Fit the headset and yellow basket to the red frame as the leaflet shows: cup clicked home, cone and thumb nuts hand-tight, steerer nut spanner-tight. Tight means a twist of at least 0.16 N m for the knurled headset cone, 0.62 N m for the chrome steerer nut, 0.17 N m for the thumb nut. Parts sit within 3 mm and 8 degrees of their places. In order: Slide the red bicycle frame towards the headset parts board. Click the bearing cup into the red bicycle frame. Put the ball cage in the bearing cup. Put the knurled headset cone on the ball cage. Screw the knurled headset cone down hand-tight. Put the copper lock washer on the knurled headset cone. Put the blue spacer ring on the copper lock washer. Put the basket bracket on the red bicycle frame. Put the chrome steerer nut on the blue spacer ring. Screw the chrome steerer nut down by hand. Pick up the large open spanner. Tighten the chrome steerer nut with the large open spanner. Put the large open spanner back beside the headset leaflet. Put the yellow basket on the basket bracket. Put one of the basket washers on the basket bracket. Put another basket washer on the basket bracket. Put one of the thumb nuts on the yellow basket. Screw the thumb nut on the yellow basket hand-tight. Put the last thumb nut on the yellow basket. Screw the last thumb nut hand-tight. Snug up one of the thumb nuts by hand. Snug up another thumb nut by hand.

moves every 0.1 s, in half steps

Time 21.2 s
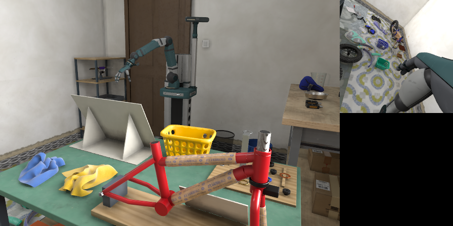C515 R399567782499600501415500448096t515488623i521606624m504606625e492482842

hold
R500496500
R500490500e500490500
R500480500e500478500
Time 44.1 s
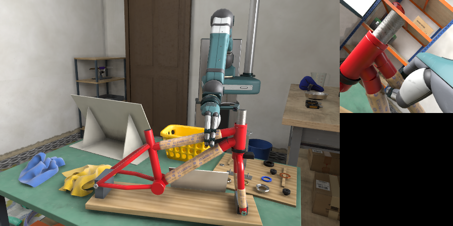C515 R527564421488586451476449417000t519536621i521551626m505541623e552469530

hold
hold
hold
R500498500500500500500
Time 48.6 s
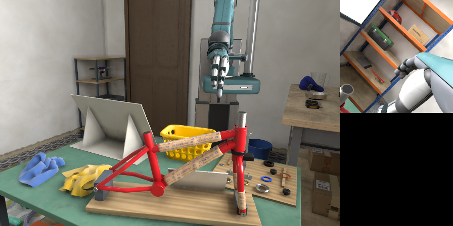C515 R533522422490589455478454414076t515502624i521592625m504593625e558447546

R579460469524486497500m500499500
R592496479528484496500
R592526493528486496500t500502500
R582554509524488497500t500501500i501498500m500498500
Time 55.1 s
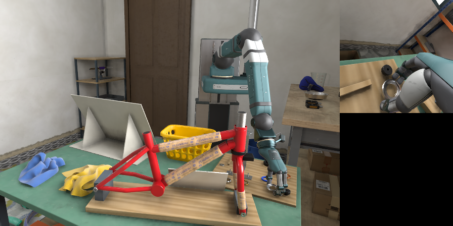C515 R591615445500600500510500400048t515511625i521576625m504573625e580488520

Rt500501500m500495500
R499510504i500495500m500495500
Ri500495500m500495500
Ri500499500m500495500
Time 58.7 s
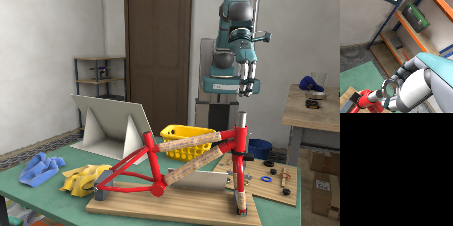C515 R547524419500600500484500401037t515515624i521569625m505566626e562458535

R473488487
hold
R498500500
R500502500500500500500
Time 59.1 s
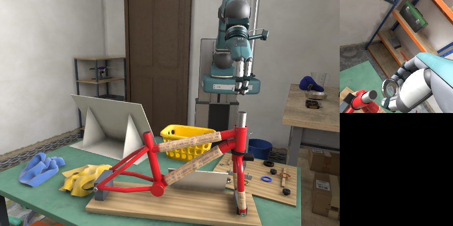C515 R545523418500600500484500401037t515515624i521569625m505566626e560460534

hold
R500500500
hold
R502506502
R508520500
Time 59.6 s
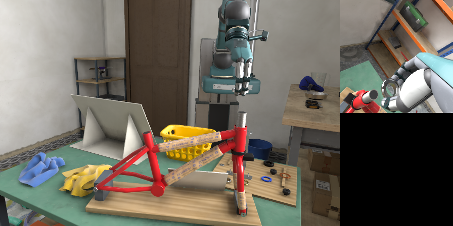C515 R545524418500600500484500401037t515515624i521569625m505566626e560460534

R513536501500498500500
R513548501
R509548502500498500500
R504538501
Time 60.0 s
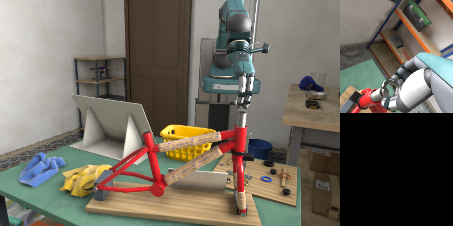C515 R547534418500600500485500401037t515515624i521569625m505566626e561461533

R502524500
R500512500t499515498i500494499
hold
hold
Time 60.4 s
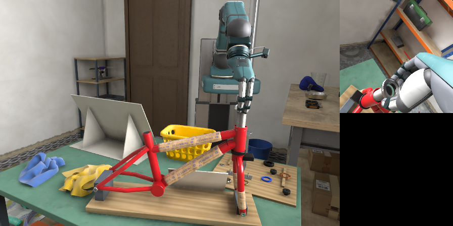C515 R547536418500600500485500401037t515515624i521569625m505566626e561462532

hold
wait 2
R500502500
R500508500
R500512500
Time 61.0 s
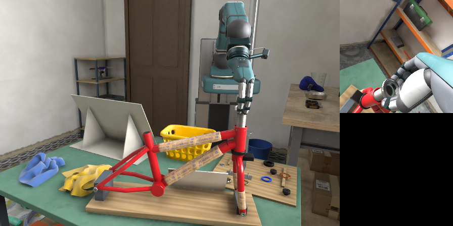C515 R547537418500600500485500401037t514515624i521569625m505566626e561462532

R500512500
R500510500
R500510500
R500510500
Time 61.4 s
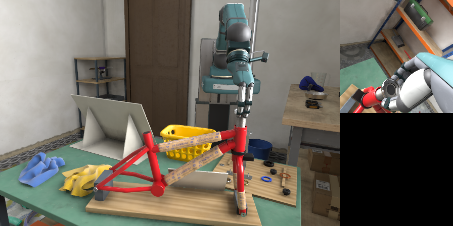C515 R547539418500600500485500401037t514515624i521569625m505566626e561463532

R500512500
R500512500
R500510500
R500510500m500491496
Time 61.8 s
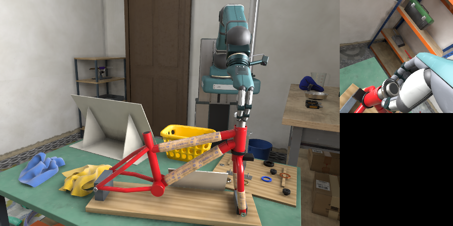C515 R548542418500600500485500401037t514515624i521569625m505566626e561464531

R500510500
R500512500
R500512500
R500512502
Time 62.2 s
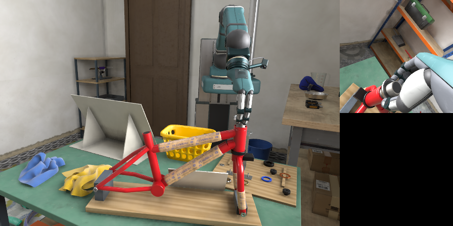C515 R548544418500600500485500401037t514515624i521568625m504566625e561464531

R500512502t501516498
R500512500
R500510500
R500510500
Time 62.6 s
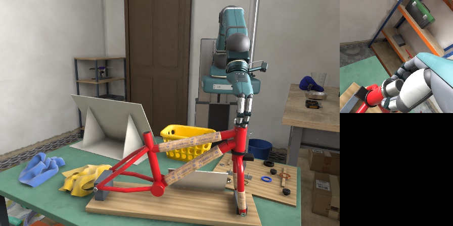C515 R548547418500600500485500401037t515515625i521568625m504566625e561465530

R500510500
R500512500
R500512500
R500508500
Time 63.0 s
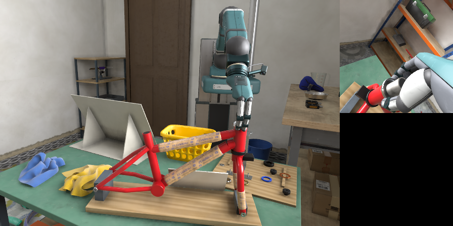C515 R548549418500600500485500401037t515515625i521568625m504566625e561466530

Rt500517497i500494498
Rt501519497i500493498m500491497
Rt501521496i500492498m500490496
Rt501522496i499491498
R500506500
R500508500
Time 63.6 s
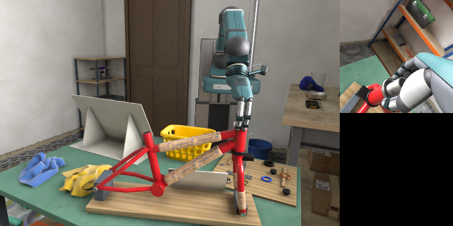C515 R548549418500600500485500401036t515516624i521568625m504565625e561466530

R500510500
R500512500
hold
R500512500
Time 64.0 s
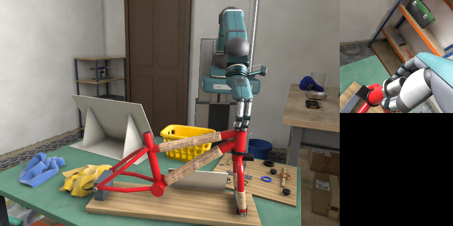C515 R547550418500600500485500401035t515516624i521568625m503565624e561466530

hold
R500502498t502522495i500489497m501489497
R500504498
R500508498
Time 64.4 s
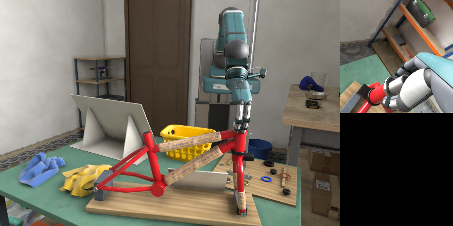C515 R547551419500600499485499401029t514519624i521565624m504561624e561467529

R502510498
hold
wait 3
R502504500
R502500500
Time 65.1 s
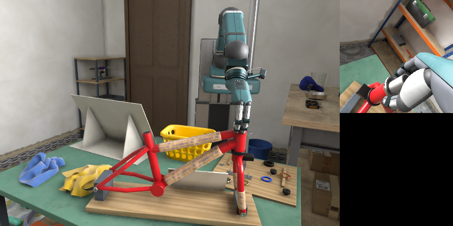C515 R547551419500600499485499401028t515520624i521564624m504560624e561467529

R502498498
hold
hold
R500500500500500500500
hold
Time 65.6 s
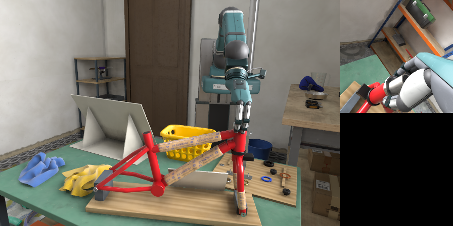C515 R547551419500600499485499401028t515520624i521565624m504560624e561467529

hold
hold
R500500500500500500500
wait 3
Rt502520496i499492498m501493497
Rt501510499i500496500m500497499
Rt500499500i500501500m499500500
Rt500498500i500502500m500502500
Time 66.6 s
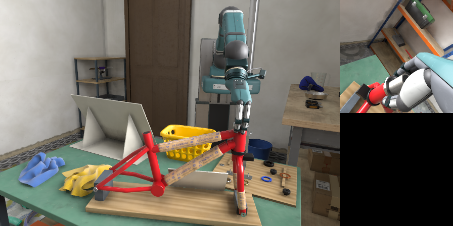C515 R547551419499600498485498401029t515519624i521566625m504561624e561466530

Rt500496500i500504500m500504500
Rt500490500i500513500m501514500
Rt500486500i500516500m500522500
Rt500492500m500518501
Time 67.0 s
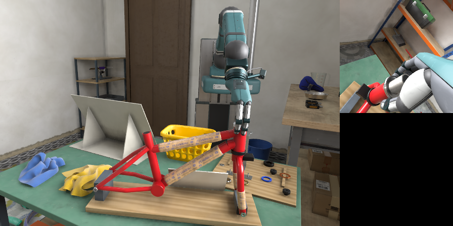C515 R547551419500600499485498401050t515510624i521577625m504573625e561466530

Rt501500500i500506500
hold
hold
R502484500502500500500t500502500
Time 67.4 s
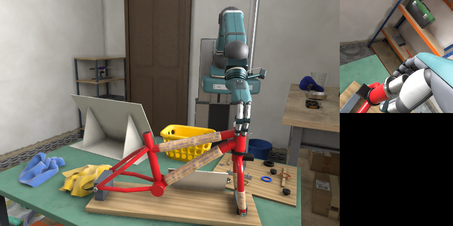C515 R547551419500600499485499401059t515509624i521583625m504584625e561466530

R502460500
R505432503502500500500
R506410509
R516412529500498500500
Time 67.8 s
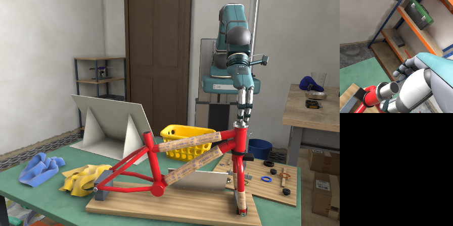C515 R548539419500600500485500401058t515510624i521583625m504584625e561462533

R530430555500496500500
R541466577502496500500
R545506589502494500500
R547538586502494500500
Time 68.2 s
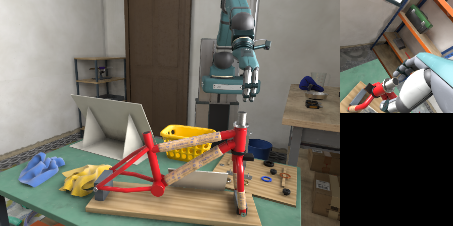C515 R555531434500600499488499401058t515510624i521583625m504584625e565447545

R546554584502494500500
R543564577502494500500
R539574569502494500500
R533586559502496500500
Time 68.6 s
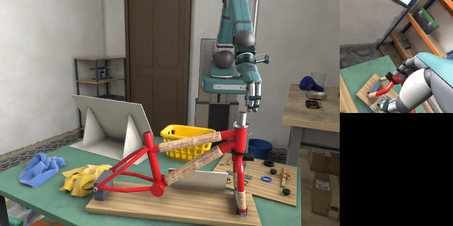C515 R564544450500600500492500400058t515510624i521583625m504584625e568441552

R526596548502496500500
R519602533502496500500
R512606520
R506608511
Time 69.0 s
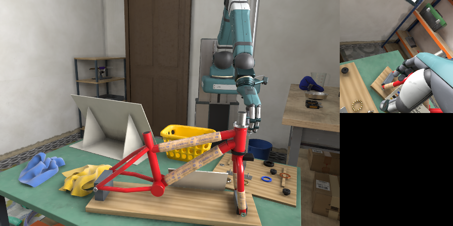C515 R568565457500600500495500400058t515510624i521583625m504584625e569447545

R503608505
R500608502
R500610500
R500608500
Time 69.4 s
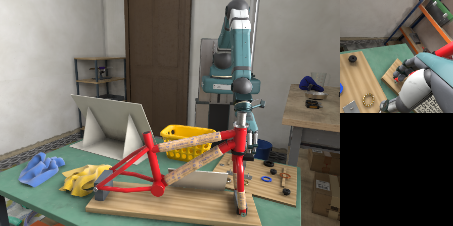C515 R569588458500600501495501400058t515510624i521583625m504584625e568460533

R500602500
R500586500
R498566500
R498540500
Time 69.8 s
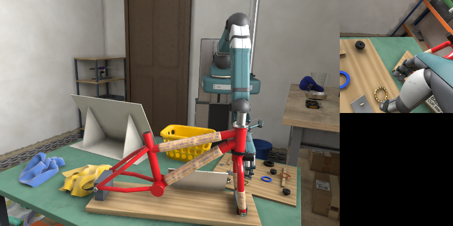C515 R569606458500600501495501400058t515510624i521583625m504584625e568474525

hold
R500502500
hold
hold
Rt500499500i500502500m500498500
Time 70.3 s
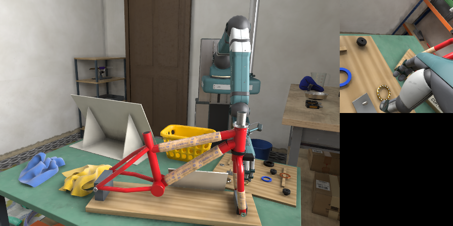C515 R568608458500600501495501400058t515510624i521583625m504584625e568476524

Rt500494501i498508501m500485494
Rt500486501i496515501m501467477
Rt500482500i495519499m502464459
Rt500483498i496513498m502476457
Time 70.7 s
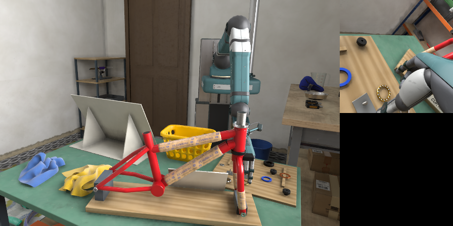C515 R568608458500600501495501400065t515495625i517601625m505548595e568476524

Ri497508498
Rm500499489
Rm500500496
hold
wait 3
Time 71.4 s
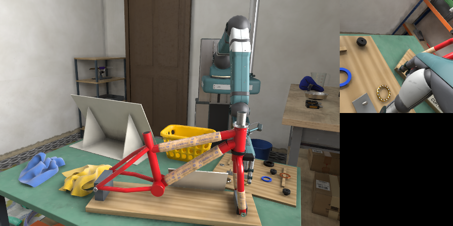C515 R568608458500600501495501400071t515488623i515604624m506544574e568476524

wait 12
Rt500503501i500498501
Rt500516501i500487501
Rt500516500
Rt500513498i500488497
Rt500509493i500490488
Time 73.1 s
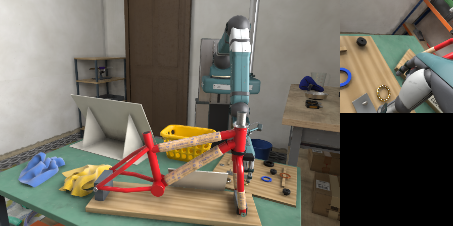C515 R568608458500600501495501400049t515503623i515590625m506544574e568476524

Rt501511486i501488483
Rt500510485i501490486
Rt500504491i501497492
Rt499501497i499501500
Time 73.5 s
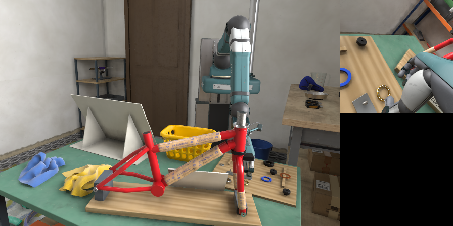C515 R568608458500600501495501400031t516515609i516577608m506544574e568476524

Rt500503499i500498499m500500499
Rt500501499i500501500m500499500
Rt500502499i500497498m500500499
Rt501505498i501495498m500500497
R500508500t500500501i500498499m501500500
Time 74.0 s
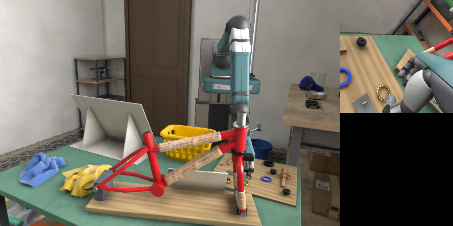C515 R568608458500600501495501400026t516518607i516574607m506544572e568476524

R498524500t500502499i500497499m500500499
R498538500t500499499i500503501m500500502
R496544501
R498542500
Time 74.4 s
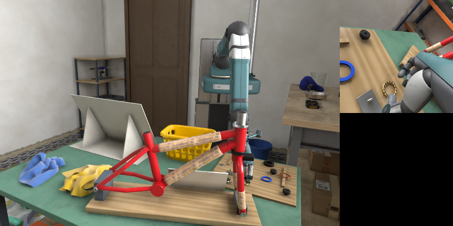C515 R568616458500600501495501400027t516518606i517576607m506544574e568481522

R498534500498500500500t500499500
R500520500
hold
hold
R500500500i500499500
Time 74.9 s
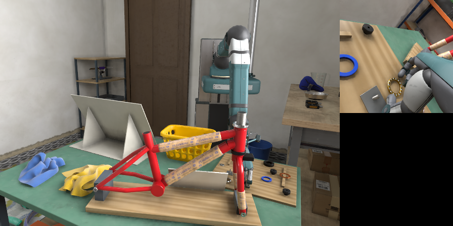C515 R568620458500600500495500400028t516517607i517577607m506544574e568486520

Rt500505500i500495500
hold
Ri500495500
Rt501502500i501495500
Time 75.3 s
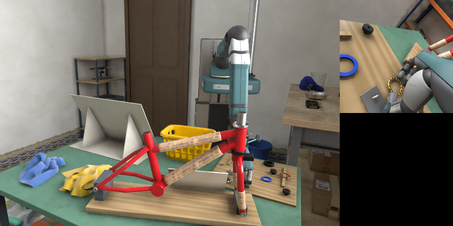C515 R568620458500600500495500400021t516522607i517571607m506544574e568486520

Rt501501500i501495500
Ri500500501
Rt500500499i500499499
Rt499501499i500498499m500500497
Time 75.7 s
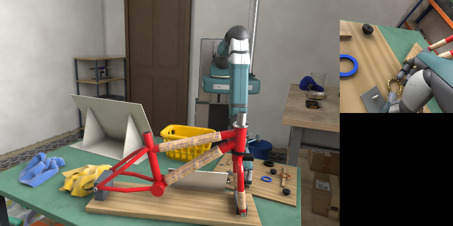C515 R568620458500600500495500400020t517522606i517570607m506544574e568486520

hold
Rt500503499i501496499m500500497
Rt500503500m500500497
Rm500500497
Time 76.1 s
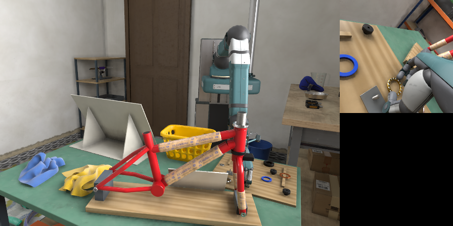C515 R568620458500600500495500400019t517523606i517570608m506544570e568486520

Rt500503499i500494498m500500497
Rt500504499m500500497
Ri501493498m500500497
hold
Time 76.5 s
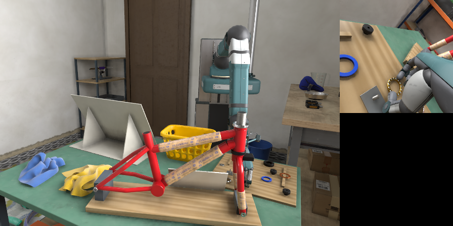C515 R568620458500600500495500400019t517523606i517570608m506544566e568485520

Rt500505498i501492497m500500497
hold
R500490500
R500470500m500501499
R498442500
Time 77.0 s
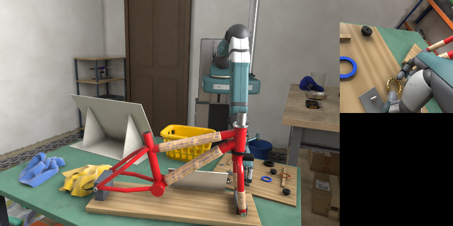C515 R568617458500600500495500400019t517523606i517569608m506544564e568483521

R498416500
R500400500
R500392500
R500390500
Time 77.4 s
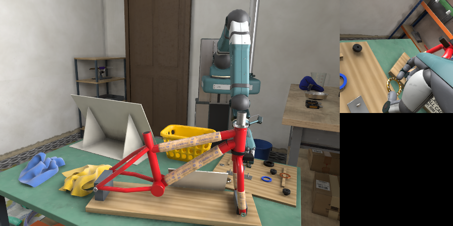C515 R568598458500600499495499400019t517523606i517569608m506545563e568467528

R500386500
R500388500
R500388498
R496390491
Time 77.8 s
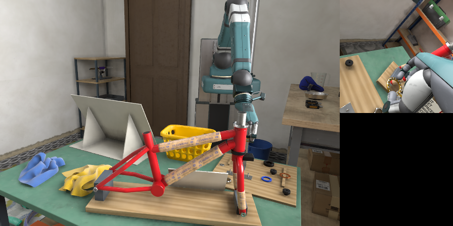C515 R568574458500600500495500400019t517523606i517569608m506545563e569451540

R490390482502502500500
R483396469
R476404456502504500500
R469414441500506500500t499504499i501493498m500500499
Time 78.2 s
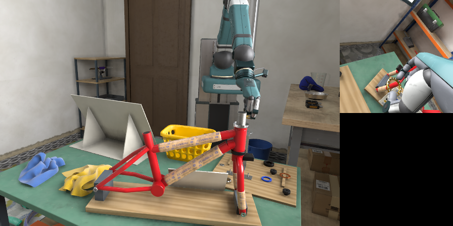C515 R565554454500600500493500400019t517523606i517569608m506545563e568443549

R461424431500506500500t499502499i501495498
R455436422500506500500t499501500i501497499m500500501
R454446416500506500500m500500502
R453452412498506500500m500499503
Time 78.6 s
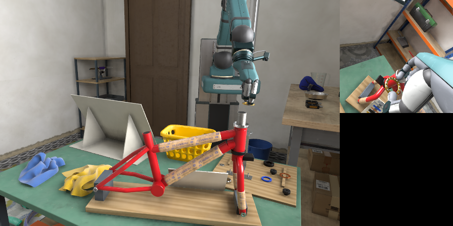C515 R556538436500600501488501401019t516523607i517568608m506545564e565448544

R451454414498506500500
R458462429t500501499
R468470447498504500500t500502498i500496498
R481482467t500503498i500495498m500501499
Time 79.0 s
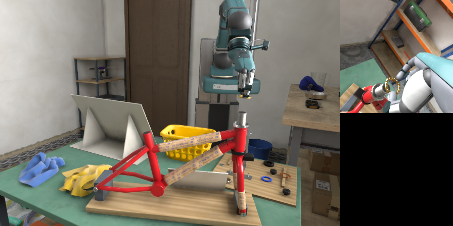C515 R548530421500600501485501401018t517523607i517568608m506544566e562458535

R491492486m500501498
hold
Rm500500498
hold
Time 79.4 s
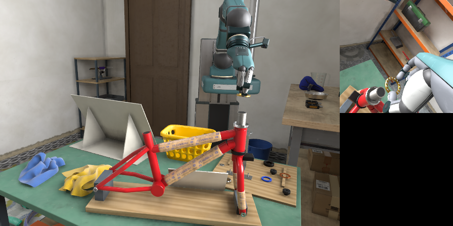C515 R547529419500600500484500401019t517523607i517569608m506545564e561459534

R500512500
R500534498
R500550498
R500552500
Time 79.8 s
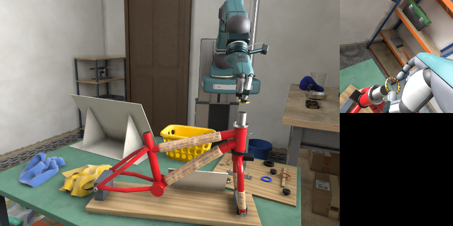C515 R547535419500600500484500401018t517523607i517569608m506545563e561461533

R500536500
R500516500
hold
hold
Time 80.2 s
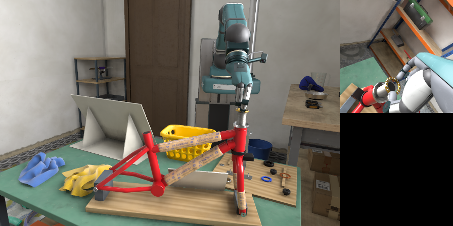C515 R547540419500600500484500401018t517523607i517569608m506545563e561462532

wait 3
R500504502
R500508502
R500510500
R500510500
